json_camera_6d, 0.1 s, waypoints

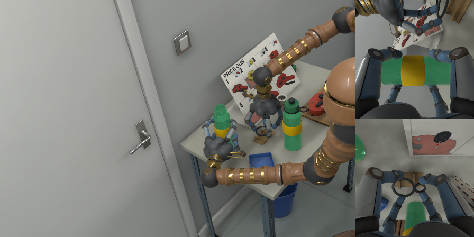R 407 36 1897, 19 75 64, 98 -15 -13, 66, tips 0 -53 179, 29 0 179, -1 32 179, -55 0 179. L 203 46 1841, 26 -66 70, 81 55 22, 104, tips 0 63 178, 58 1 178, -1 -60 178, -64 -1 178. Base. Camera 1363, -19 -75 -64
{"right": {"position": [0.407, 0.036, 1.897], "rotation": [0.003, -0.649, 0.760, 0.981, -0.146, -0.128], "gripper": 0.066, "thumb": [0.000, -0.053, 0.179], "index": [0.029, 0.000, 0.179], "middle": [-0.001, 0.032, 0.179], "ring": [-0.055, 0.000, 0.179]}, "left": {"position": [0.203, 0.046, 1.841], "rotation": [0.531, -0.506, -0.680, 0.805, 0.550, 0.219], "gripper": 0.104, "thumb": [0.000, 0.063, 0.178], "index": [0.058, 0.001, 0.178], "middle": [-0.001, -0.060, 0.178], "ring": [-0.064, -0.001, 0.178]}, "base": [0.000, 0.000, 0.000]}

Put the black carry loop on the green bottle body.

{"right": {"position": [0.406, 0.035, 1.895], "rotation": [0.003, -0.649, 0.761, 0.981, -0.147, -0.130], "gripper": 0.052, "thumb": [0.000, -0.049, 0.178], "index": [0.022, 0.000, 0.176], "middle": [0.000, 0.028, 0.177], "ring": [-0.049, 0.000, 0.178]}, "left": {"position": [0.203, 0.046, 1.841], "rotation": [0.531, -0.507, -0.679, 0.806, 0.549, 0.221], "gripper": 0.089, "thumb": [0.000, 0.051, 0.176], "index": [0.043, -0.010, 0.175], "middle": [0.009, -0.044, 0.174], "ring": [-0.048, 0.009, 0.175]}, "base": [0.000, 0.001, 0.001]}
